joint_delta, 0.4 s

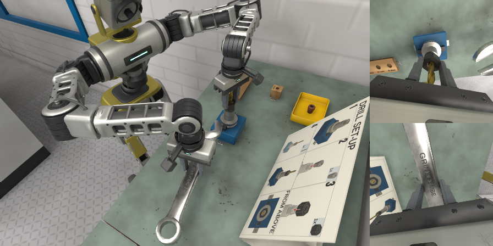R joints 106 24 -99 70 -76 93 -71, 536 -135 150, 0 -1 -100, -90 -45 0, 37. L joints 107 36 -94 99 105 -94 59, 436 130 156, 0 0 -100, -8 -100 0, 36. Torso joints 354. Base. Camera 807 -340 713, -55 40 -74, 66 74 -9

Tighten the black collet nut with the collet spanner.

R502500501500501502500490 L503501502500503496495516 B500500500
